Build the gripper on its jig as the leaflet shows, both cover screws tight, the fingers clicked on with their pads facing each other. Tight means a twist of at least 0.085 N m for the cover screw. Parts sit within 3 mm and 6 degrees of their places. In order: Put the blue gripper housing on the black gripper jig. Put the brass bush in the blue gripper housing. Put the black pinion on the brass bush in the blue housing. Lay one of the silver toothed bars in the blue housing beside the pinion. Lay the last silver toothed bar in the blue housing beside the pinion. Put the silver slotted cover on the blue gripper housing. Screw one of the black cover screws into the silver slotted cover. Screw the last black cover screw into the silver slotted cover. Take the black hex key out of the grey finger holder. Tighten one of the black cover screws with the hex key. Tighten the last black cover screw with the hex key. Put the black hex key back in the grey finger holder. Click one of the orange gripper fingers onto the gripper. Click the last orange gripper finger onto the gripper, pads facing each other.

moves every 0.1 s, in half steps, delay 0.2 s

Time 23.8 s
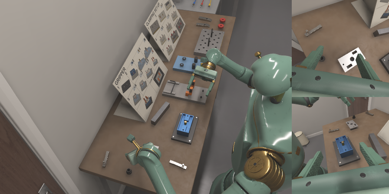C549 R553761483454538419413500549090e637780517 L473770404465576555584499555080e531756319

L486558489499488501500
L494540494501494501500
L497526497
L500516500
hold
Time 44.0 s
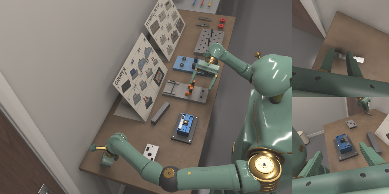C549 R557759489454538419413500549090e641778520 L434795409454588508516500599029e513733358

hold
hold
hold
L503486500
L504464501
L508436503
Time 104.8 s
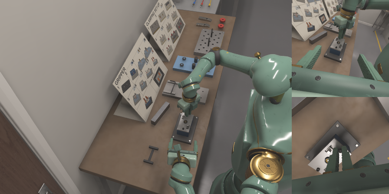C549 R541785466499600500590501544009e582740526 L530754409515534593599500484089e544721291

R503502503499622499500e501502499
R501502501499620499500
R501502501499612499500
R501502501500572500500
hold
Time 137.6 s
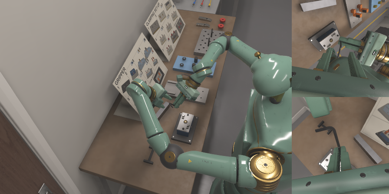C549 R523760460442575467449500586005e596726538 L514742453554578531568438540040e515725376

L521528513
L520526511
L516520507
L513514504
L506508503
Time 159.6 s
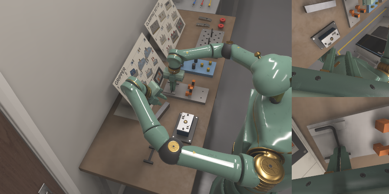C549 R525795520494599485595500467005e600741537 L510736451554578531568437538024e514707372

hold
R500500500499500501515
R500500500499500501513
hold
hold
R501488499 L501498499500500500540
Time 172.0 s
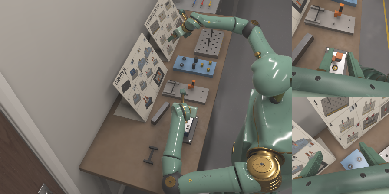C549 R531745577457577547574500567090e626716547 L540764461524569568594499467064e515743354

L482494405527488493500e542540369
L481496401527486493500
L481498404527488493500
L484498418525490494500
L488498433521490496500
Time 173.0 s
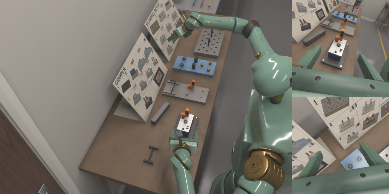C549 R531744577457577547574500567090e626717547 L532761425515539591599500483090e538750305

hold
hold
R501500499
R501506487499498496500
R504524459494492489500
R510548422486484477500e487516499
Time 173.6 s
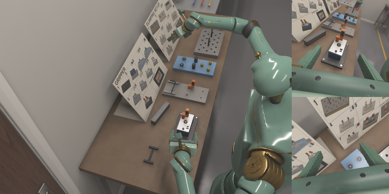C549 R531745577457577547574500567090e626717547 L532761424515538591599500484090e539750304

R520568387480476466500e482530498
R538580359475468457500e477538497
R557580348471464453500e479546496
R570566352469464455500e483548494
R577552365471466459500e489546494
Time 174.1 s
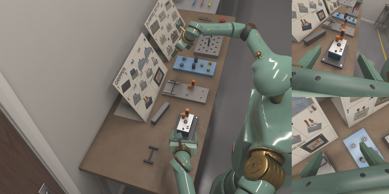C549 R537760550473593526558494581090e622724546 L532762424515538591599500484090e539750304

R571536390473472464500e492538494
R554522427480480474500e494528494
R530510459489490486500e497516497
R513504485494496494500
hold
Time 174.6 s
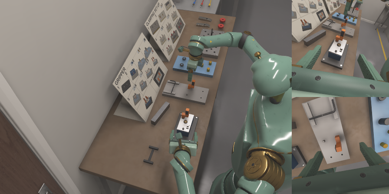C549 R553771521498600502534499594090e620733545 L532761424515538591599500484090e539750304

hold
hold
R499518499500500500460
R497536500500500500460
R499544501500500500463
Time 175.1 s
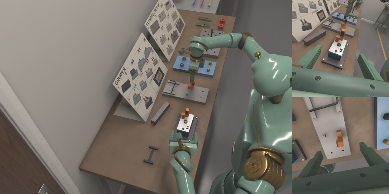C549 R554771520500600500534500594088e620734545 L532761424515538591599500484090e539750304

R500542500
R501540499
R500538500
R500532500
R500526500
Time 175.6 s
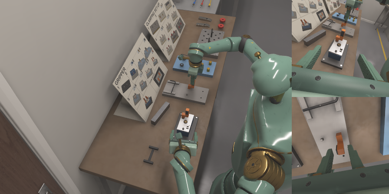C549 R554783520500600500534500594036e622739544 L532761424515538591599500484090e539750304

R500518500
R500510500
R501506499
hold
hold
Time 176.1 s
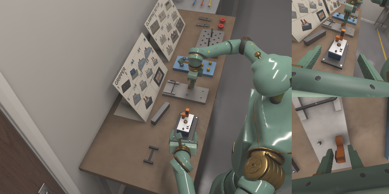C549 R554789520500600500534500594036e622740543 L532761424515538591599500484090e539750304

R500498500
R500498500500500500464
hold
hold
hold
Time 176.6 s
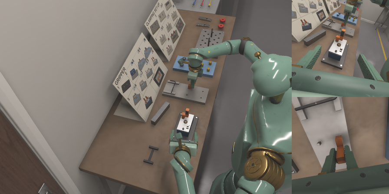C549 R554789520500600500534500594018e622740543 L532761424515538591599500484090e539750304

R501496499
R501478499500498500500
R501454499500494500500
R499428493500484500500
R499408487499472499500
R499396484499466499500
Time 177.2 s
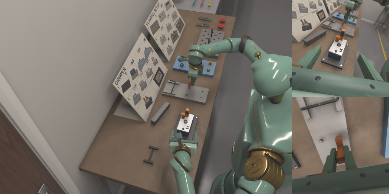C549 R553780520500600500528500596018e621736544 L532761424515538591599500484090e539750304

R497390483499462499500
R496396473500452497500e467432501
R492406460501440499500e463430497
R489428449501432499500e456442490
R486454443500430497500
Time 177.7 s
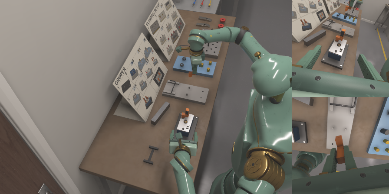C549 R552752514501600500487500599018e613720545 L532761424515538591599500484090e539750304

R485474439499428499500
R485484436500428500500
R483492435500428500500
R485496433500428500500
R485500433500430500500
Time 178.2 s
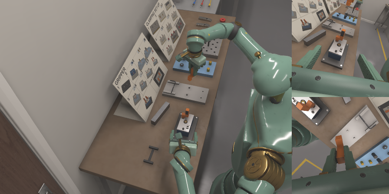C549 R548745497502600502428500569018e600712540 L532762424515538591599500484090e539750304

R485500433500430500500
R482500433500428500500
R482498433500428500500e449490466
R485498433501428501500e451494464
R483500432501428501500
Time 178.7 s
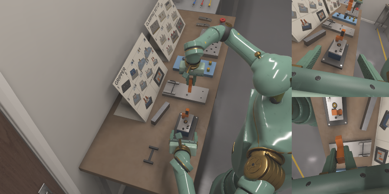C549 R543745479501600503400501509018e586708532 L532762424515538591599500484090e539750304

R485504433500428500500
R483508435500428500500
R483518438501430501500
R486528441500430503500
R488552448499432501500
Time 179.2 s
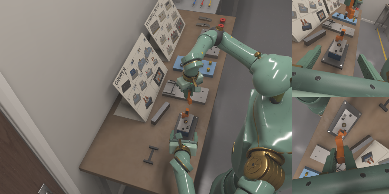C549 R538747461498600504417501444018e574706521 L532761424515538591599500484090e539750304

R489572458499434501500
R492582469499446501500e480548483
R494576480500460503500e487550490
R499560490501474501500
R500540494500486500500
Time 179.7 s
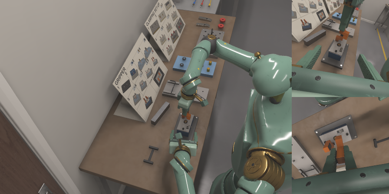C549 R535765451495600502458500409018e568715516 L532762424515538591599500484090e539750304

R500524497500494500500
R500512500
R501506501
hold
hold
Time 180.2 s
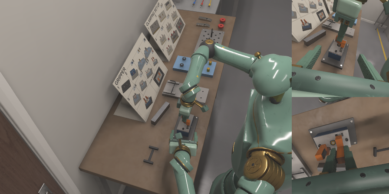C549 R535772450495600502465500406018e568718515 L532761424515538591599500484090e539750304

hold
R501502499499498499500
R499506499
R500510500499498499500
R501512499
R501510499
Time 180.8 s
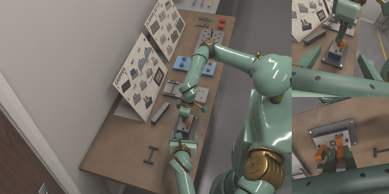C549 R535773450496600501466500406018e568719516 L532762424515538591599500484090e539750304

R500508500
hold
hold
hold
R500508500
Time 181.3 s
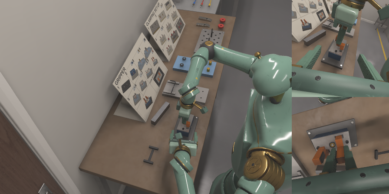C549 R535775450496600501466500406018e568720516 L532761424515538591599500484090e539750304

R500516500
R503518500
R503512500
hold
R501508501
hold
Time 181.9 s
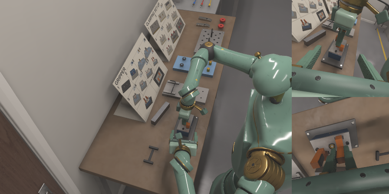C549 R535778450496600502466500406018e568722515 L532761424515538591599500484090e539750304

hold
R501502501
R503496500
R503494500
hold
R500494500
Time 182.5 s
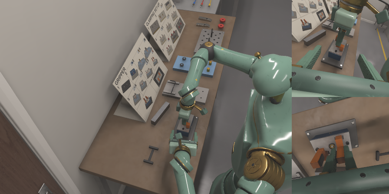C549 R535778450496600501466500406018e568722516 L532762424515538591599500484090e539750304

hold
R500494500500500500515
R501494499500500500510
hold
hold
R501498501
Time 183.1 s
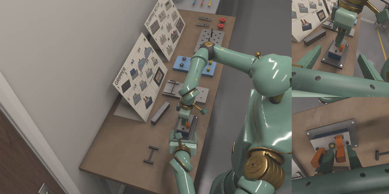C549 R535777450496600501466500406028e568721515 L532761424515538591599500484090e539750304

R501482501
R500460500
R501448499
R506446497499504499540
R525460494496520490540
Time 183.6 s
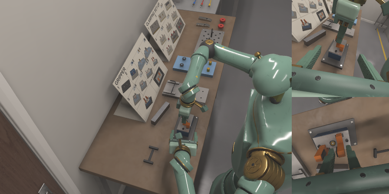C549 R535770450496600501466500406028e568717515 L532761424515538591599500484090e539750304

R548476489490538482540e504520507
R564486482486552474519
R569488479482560473500
R561484479478562474500
R548478483473562476500
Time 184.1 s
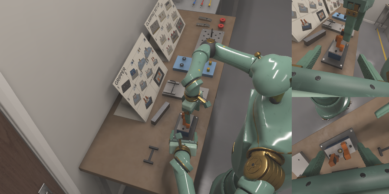C549 R547763446511599490434499425080e569721518 L532762424515538591599500484090e539750304

R528472489470562479500
R511466494470562481500
R490458499468560487500e539554523
R473454504468560490500e538550519
R469456508470554493500e532540516
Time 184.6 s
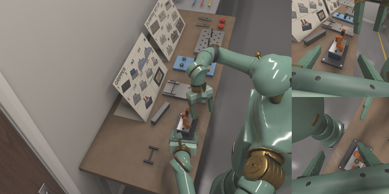C549 R553754444512589456404500473080e579736525 L532761424515538591599500484090e539750304

R470462507476544498500
R477472506482532501500
R484480504487522501500
R490488501493514501500
R494494500496508501500
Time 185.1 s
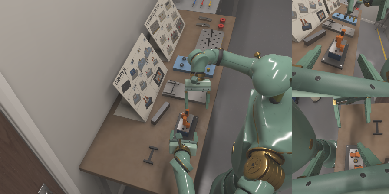C549 R546745446494578438401501510080e585743528 L532761424515538591599500484090e539750304

R497496500
hold
hold
hold
hold
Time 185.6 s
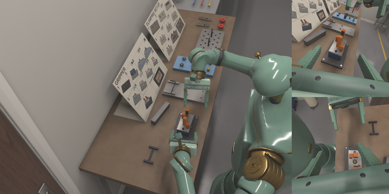C549 R545745446491577437401500514080e586744528 L532761424515538591599500484090e539750304

hold
hold
hold
hold
hold
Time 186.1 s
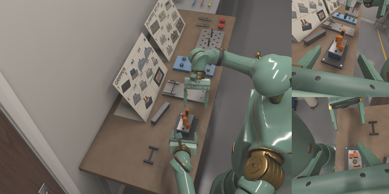C549 R545745446491577437401500514080e586744528 L532761424515538591599500484090e539750304

done
